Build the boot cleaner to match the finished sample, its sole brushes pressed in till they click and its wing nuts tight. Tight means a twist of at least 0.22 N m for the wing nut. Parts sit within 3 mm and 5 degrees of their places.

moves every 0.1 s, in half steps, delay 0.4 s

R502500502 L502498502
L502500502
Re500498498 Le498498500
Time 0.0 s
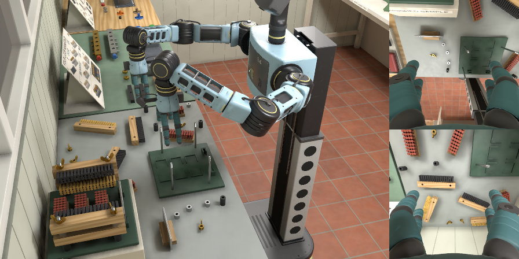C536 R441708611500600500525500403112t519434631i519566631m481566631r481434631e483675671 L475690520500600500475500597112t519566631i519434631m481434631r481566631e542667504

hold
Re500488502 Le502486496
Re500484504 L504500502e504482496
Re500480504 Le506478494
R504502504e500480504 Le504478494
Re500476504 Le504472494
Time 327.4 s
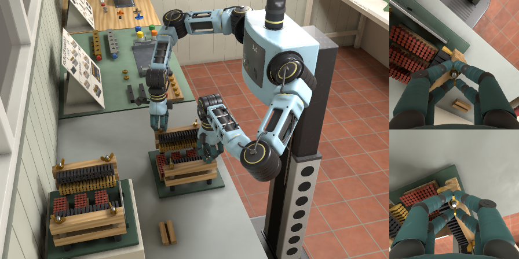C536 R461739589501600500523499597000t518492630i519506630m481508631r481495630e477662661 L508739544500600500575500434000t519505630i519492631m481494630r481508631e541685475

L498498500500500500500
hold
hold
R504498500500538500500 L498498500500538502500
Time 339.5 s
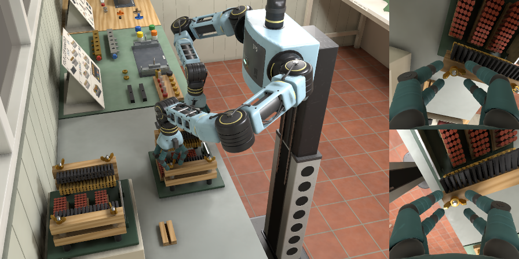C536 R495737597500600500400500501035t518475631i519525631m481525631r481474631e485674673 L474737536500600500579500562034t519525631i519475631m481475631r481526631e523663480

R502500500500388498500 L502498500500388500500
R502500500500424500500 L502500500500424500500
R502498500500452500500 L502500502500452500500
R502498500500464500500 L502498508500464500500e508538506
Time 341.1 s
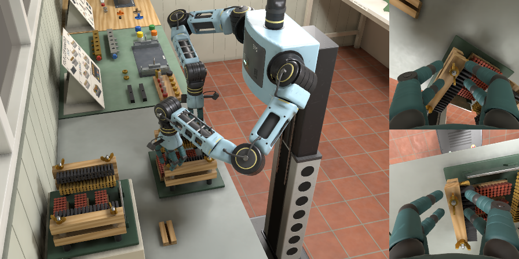C536 R495737597500600500508500400035t518475631i519525631m481525631r481474631e481665671 L474737536500600501431500572034t519525631i519475631m481475631r481526631e535699493

R502500502500496502500t500504500i500495500m500495500r500505500 L502500502500498500500t500496500i500505500m500504500r500495500
R502500502500494502500 L502500502500496500500
Rt500504500m500495500r500505500 Lt500496500i500505500m500504500r500495500e500508510
R502500500502496500500t500504500i500495500m500495500r500505500 L502500500500496500500t500496500i500505500m500504500r500494500
Rt500504500m500495500r500505500 Lt500496500i500505500m500504500r500495500
R502500500500498500500t500504500i500495500m500495500r500505500 Lt500496500i500505500m500504500r500495500
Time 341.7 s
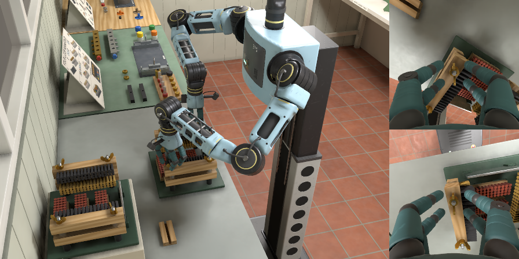C536 R495737598500600500509500400031t518477631i519523631m481523631r481477631e481665671 L474737536500600500431500572030t519523631i519477631m481476631r481524631e535700493

Rt500504500i500495500m500495500r500505500 Lt500496500i500505500m500504500r500495500
Rt500504500i500495500m500495500r500505500 Lt500496500i500505500m500504500r500495500
Rt500504500i500495500m500495500r500505500 Lt500496500i500505500m500504500r500495500
R502500500500508500500t500504500i500495500m500495500r500505500 L502500500500508500500t500496500i500505500m500504500r500495500
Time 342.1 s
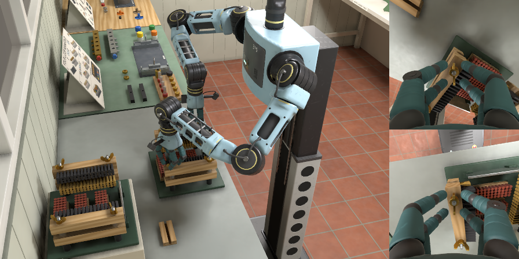C536 R495737598500600500511500401020t518482631i519518631m481517631r481482631e481665670 L474737536500600500429500571019t519518631i519483631m481481631r481517631e535701495

R502500500500546500500t500504500i500495500m500495500r500505500 L502500500500546500500t500496500i500505500m500504500r500495500
R502500500500592500500t500504500i500495500m500495500r500505500e504512500 L502500500500592500500t500496500i500505500m500504500r500495500
R502500500500626500500t500504500i500495500m500500499r500505500 L502500500500626500500t500496501i500500499m500504501r500499500
R502500500500640500500t500499500i500495500r500504500 L502500500500640500500t500496500i500499499m500504500
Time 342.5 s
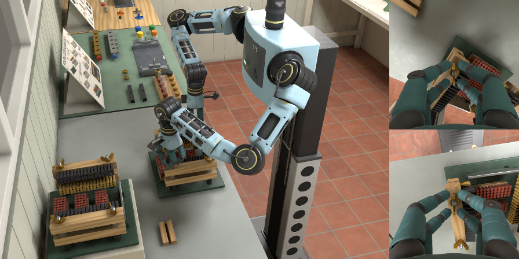C536 R495737598500600500511500401010t518487631i519512631m481512631r481488631e481665671 L474737536500600500429500571009t519513631i519488631m481486631r481512631e536701495

R502500500500644500500t500507497i500489495m500486494r500512494 L502498500500642500500t500495500i500499500m500505500
R502500500500644500500t500516492i500479487m500472485r500522486 L502498500500644500500t500498500i500501500r500497499
R502500500500644502500t500523487i500471479m500464477r500530478 L504498498500644500500t500493496i500514494m500512494r500484493
R502498500500644502500 L502500500500644500500t500485491i500527485m500522486r500471484e488466478
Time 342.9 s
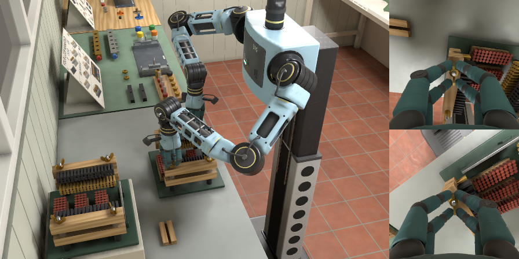C536 R495738598500600500460500408002t518490631i519507631m481511631r481493632e482667671 L473738536500600500474500597003t519508631i519490631m481490631r481510632e534698492

R504498502500644502500m500467478 L502498498500644500500t500479487i500534478m500530479r500465476
R504498500498644502500t500520489 L502498500502644500500i500532479
R504498502498644502500 L502498498502644500500t500480488
R504498500498644500500 L502498498500644500500
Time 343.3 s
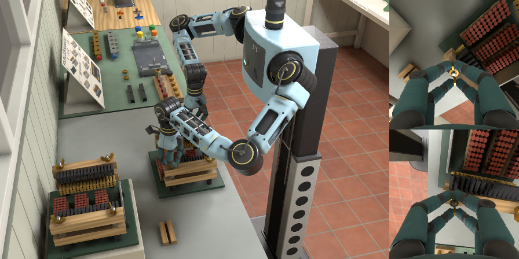C536 R495738597500600501405500468000t518491630i519505630m481508631r481495631e483671672 L474738536500600499555501584000t519506631i519490631m481494631r481509632e532693488

R504498500500644500500 L502498500500644500500
R504498500500644500500e510520502 L502498500500644500500
R504498500500644500500 L502498500500644500500
R504498500500644502500 L502498500500644500500
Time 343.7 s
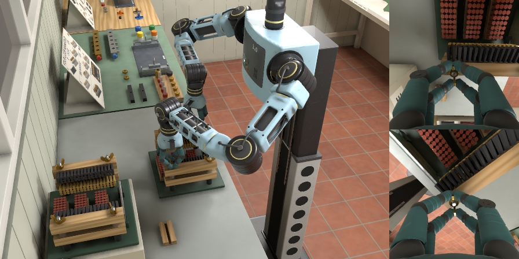C536 R495738598500600500413500550000t518491630i519505630m481508631r481495631e485676673 L474738536500600500599500515000t519505630i519491630m481494630r481508631e531688485

R504498500500646502500 L502496500500644500500e488470492
R504498500500644502500 L502496500500644500500
R504498500500644500500 L502498500500644500500
R504498500500644500500 L502498500500644500500
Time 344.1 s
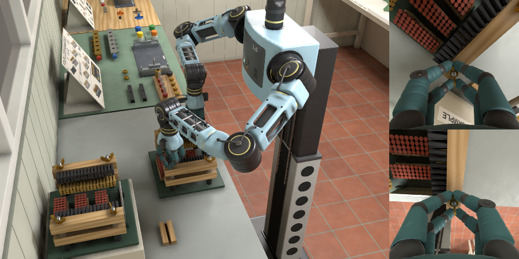C536 R495738598500600500480500598000t518491630i519505630m481508631r481495631e488680673 L474738536500600500577500436000t519505630i519491630m481494630r481508631e530684483

R504498498500644500500 L502498500500644500500
R504498498500644502500 L502498500500644500500
R504498498500644502500 L502498500500644500500
R504498498500644502500 L502498502500644500500
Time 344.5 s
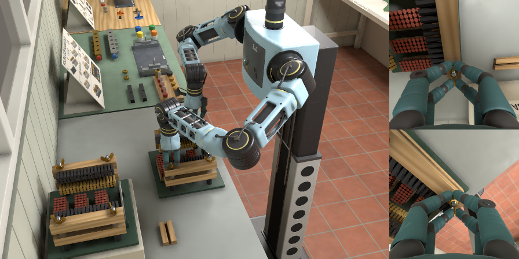C536 R495738598500600500560500580000t518491630i519505630m481508631r481495631e490684674 L474738536500600500503500400000t519505630i519491630m481494630r481508631e528680482

R504498498500646500500 L502498502498644500500e490478498
R504498498500644500500 L502498502500644502500
R502498498500644500500 L502496500500646502500
R502498498500638500500 L502498500500638500500
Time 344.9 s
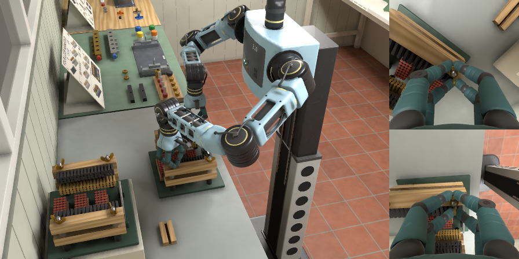C536 R495738598500600500600500508000t518491630i519505630m481508631r481495631e494689674 L474738536500600500427500431000t519505630i519491630m481494630r481508631e527677481

R502498500500608500500 L502498500500608500500
R502498500500574500500 L502498500500572500500
R502498500500546500500 L504496500500546500500
R502498500500534500500 L504496500500536500500
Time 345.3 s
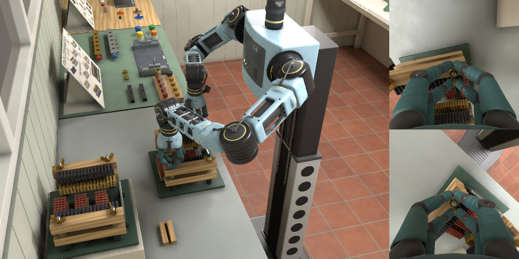C536 R495738598500600500572500431000t518491630i519505630m481508631r481495631e498695673 L474738536500600500400500509000t519505630i519491630m481494630r481508631e526673480

R502498500500532500500 L504498500500532500500
R502498500502532502500 L504498500500532500500
R502498500502532502500 L504496500500532502500
R502498500500530500500 L504496508500534502500e486468502
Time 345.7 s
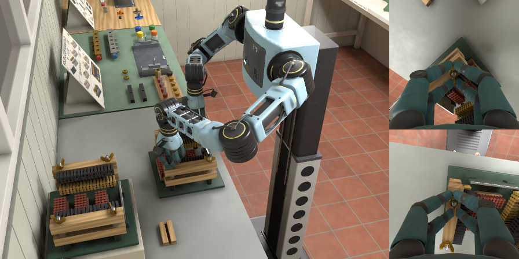C536 R495738598500600500535500406000t518491630i519505630m481508631r481495631e502699672 L473738536500600500414500550000t519505630i519491630m481494630r481508631e525672480

R502498500500530500500e518518492 L504498506500532500500e464400508
R502498500500522500500 L502496500e464388510
Le476420510
Rm500469479r500531477
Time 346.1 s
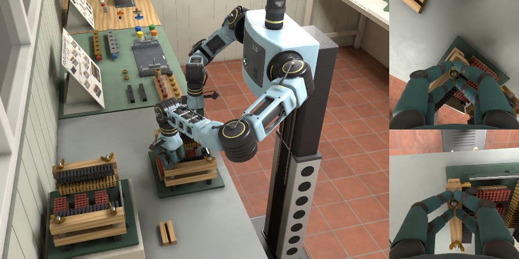C536 R495738598500600500517500401000t518491630i519505630m481508631r481495631e503701671 L474738536500600500425500566000t519505630i519491630m481494630r481508631e525671480

hold
hold
hold
hold
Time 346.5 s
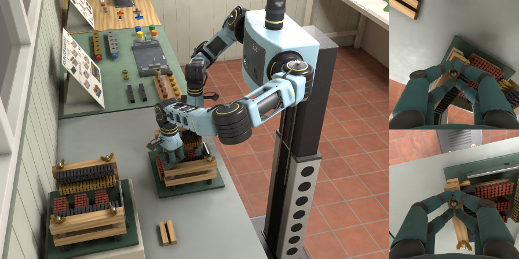C536 R495738597500600500506500400000t518491630i519505630m481508631r481494631e506703670 L473738536500600500433500574000t519505630i519491630m481494630r481508631e521657481

hold
L504494500
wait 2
Rt500516491i500476484m500474484r500526483 Lt500485491i500526484m500524484r500473483
R502498502500496500500t500506497i500490495m500489495r500511495 L504494500500496500500t500494497i500511495m500510495r500489495
R502498502500484500500t500499500i500501500m500501500r500499500 L504494500500484500500t500501500i500499500m500499500r500501500
R502498500500464500500t500497500i500503500m500503500r500497500 L504494500500464500500t500503500i500497500m500497500r500503500
R502498500500426500500t500495500i500504500m500505500r500496500 L502494500500426500500t500504500i500495500m500496500r500504500
R502498500500390500500t500484501i500518500m500516500r500482500 L502494500500390500500t500515500i500484500m500484500r500515499e500500500
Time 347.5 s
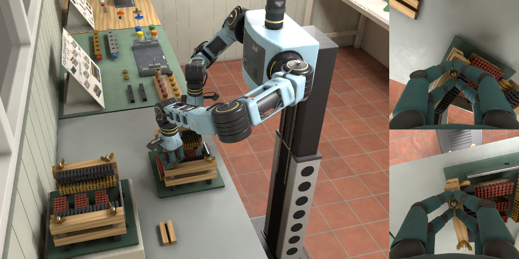C536 R495738597500600500506500400000t518491630i519505630m481508631r481494631e506703670 L473738536500600500433500574000t519505630i519491630m481494630r481508631e520656481

R502498500500364500500t500487501i500520499r500480499e454452514 L502496500500364500500t500519499i500486500m500480499r500515499
R502498500500354500500 L502498500500354500500t500516499i500490500m500483499
R502498502500350498500i500506500r500495499 L502500500500350500500t500505500m500494500r500505500
R502498502500350498500i500500501r500501500 L502500500500350500500m500500501e500506500
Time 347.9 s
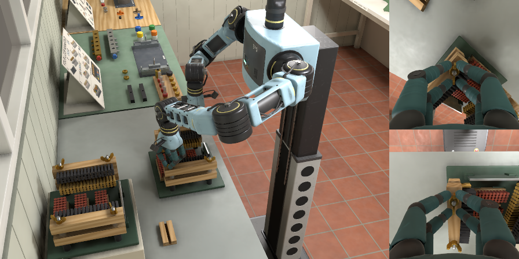C536 R495738597500600500532500405008t518486630i519511631m481512631r481488631e504701671 L474737536500600500415500553008t519512631i519487631m481489631r481512631e521656481

R502498502500350498500i500498501 L504500500500350500500t500497501m500503501
R502498500500350500500e472462502 L504498500500350500500
R502498500500350500500 L502498500500350500500m500501500
R502498500500350500500 L502498500500350500500
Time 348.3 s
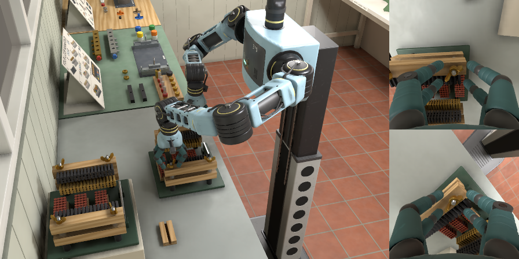C536 R495738597500600500592500462036t518475631i519528631m481525631r481472631e497694673 L473737536500600500404500472037t519528630i519475631m481472631r481525631e521657481

R502500500500350500500 L502500500500350500500
R502498500500350500500 L502500500500350500500e500510502
R502498502500350500500 L502500502502348500500
R502498502500350500500 L502498500502348500500
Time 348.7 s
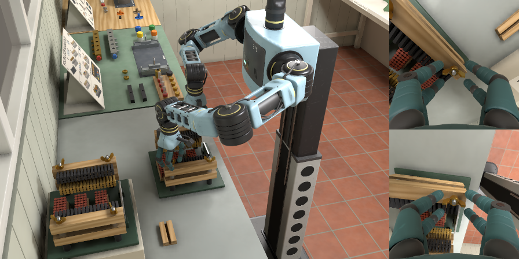C536 R495738597500600500588500547035t518475631i519526631m481526631r481474631e492688673 L474737536500600500461500408034t519525631i519475631m481474631r481526631e521658481

R502500502500350500500 L502498500500350500500e502510500
R502498500500350500500 L502500500500350500500
R502498500500350500500 L502500500500350502500e500504500
R502498500500350500500 L502498500500350502500
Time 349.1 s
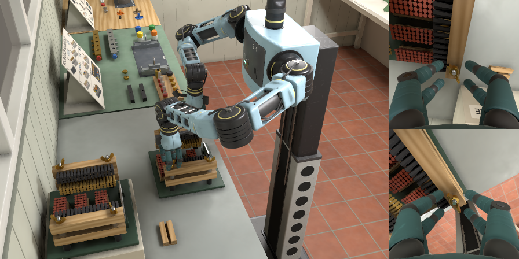C536 R495738598500600500520500598035t518475631i519526631m481526631r481474631e489682673 L474737536500600500546500411034t519525631i519475631m481474631r481526631e522660481

R502500500500350500500 L504498500500350502500
R502498500500350498500 L504498502502350500500
R502498500502350500500 L504500500502350500500e502508500
R502498500500350500500 L502500500500350500500
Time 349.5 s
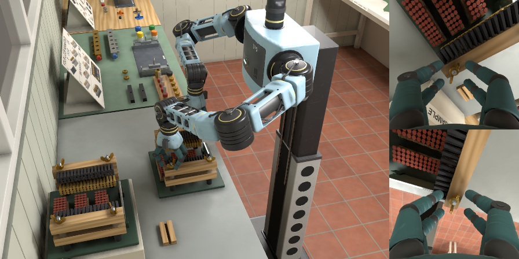C536 R495738598500600500437500578035t518475631i519526631m481526631r481474631e487678673 L474737536500600500598500479034t519525631i519475631m481474631r481526631e522662480

R502500500500350500500 L502500500500350500500
R502500500500350498500 L502498502500350500500
R502500500502350500500 L502498500500350502500e504514500
R502498500502356500500 L502498500500356500500
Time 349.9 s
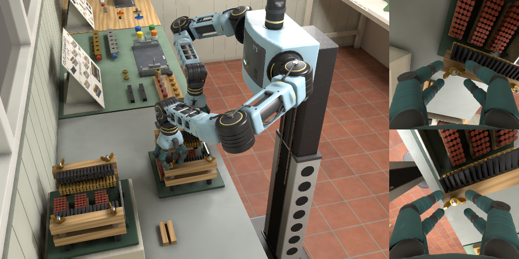C536 R495737598500600500400500501035t518475631i519526631m481526631r481474631e484674673 L474737536500600500578500562034t519525631i519475631m481474631r481526631e523663480

R502498500500388500500 L502500500500388500500
R502498500500424500500 L502500500500424500500
R502500500500452500500 L502500500500452500500
R502500502500464500500 L502498506500466502500e506534506
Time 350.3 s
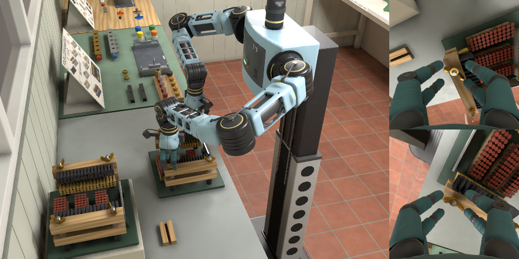C536 R495738597500600500436500424035t518475631i519526631m481526631r481474631e483669672 L474737536500600500502500600034t519525631i519475631m481474631r481526631e523665480

R502500502500468500500 L502496508500468502500e528602520
R502498500500468500500 L502498504500468502500e546646538
R502498500500468500500 L504500496500466500500e552652554
R502498500502466500500 L504504490498464500500e548630564
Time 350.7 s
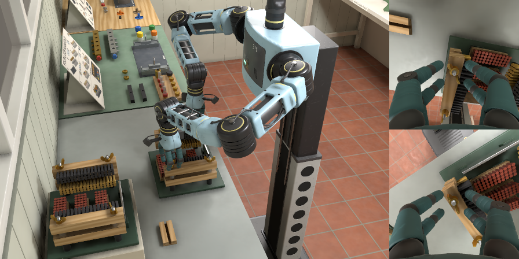C536 R495738597500600500477500403035t518475631i519526631m481526631r481474631e482667671 L474737536500600500457500590034t519525631i519475631m481474631r481526631e524667480

R502500500502468500500 L506504492498466500500e538602568
R502500500500478500500 L504504496498476500500e526566552
L504502498
L504500500498496500500
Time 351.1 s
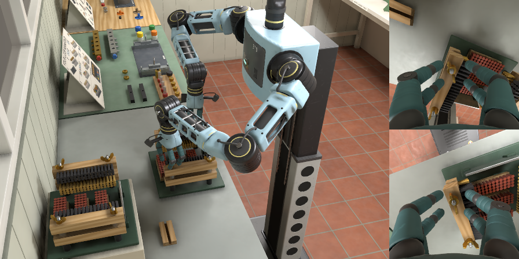C536 R495737598500600500496500400035t518475631i519526631m481526631r481474631e481666671 L473737537499600501441499581034t519525631i519475631m481474631r481526631e530686485

hold
hold
hold
hold
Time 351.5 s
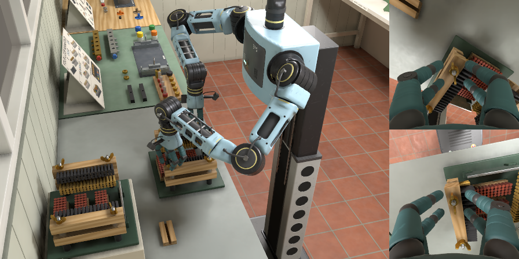C536 R495738597500600500508500400035t518475631i519526631m481526631r481474631e481665670 L474737536500600501431499573034t519525631i519475631m481474631r481526631e535699493

hold
L502502500
hold
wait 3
R502500500500496500500t500505500i500494500m500495500r500505500 L502498502500498500500t500495500i500504500m500505500r500495500
